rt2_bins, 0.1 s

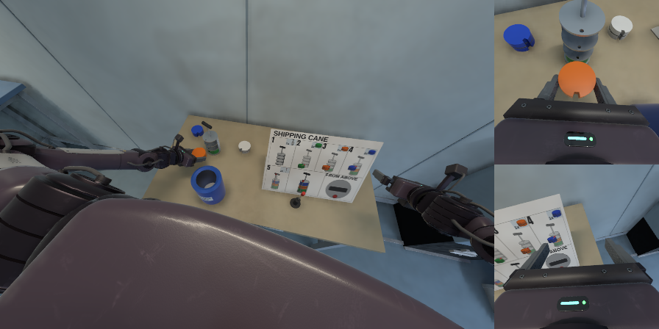R 513 -337 265, 77 0 -64, 0 -100 0, 110. L 453 426 67, 68 -20 -71, -27 -96 0, 66. Base. Camera 116 26 751, 47 19 -86, 37 -93 0

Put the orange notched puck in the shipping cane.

0 128 128 128 128 128 128 0 133 127 128 128 128 128 125 128 128 128
